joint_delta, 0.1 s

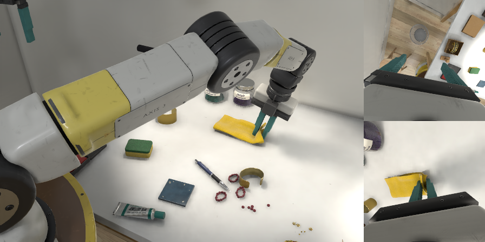R joints 27 71 17 45 -15 65 -12, 753 -347 777, 1 21 -98, -5 -98 -21, 14. L joints 13 19 -8 101 -7 57 -8, 539 350 1023, 0 0 -100, 17 -99 0, 110. Camera -65 -533 1402, 71 39 -58, 48 -88 0

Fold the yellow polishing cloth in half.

R500499500503500498501495
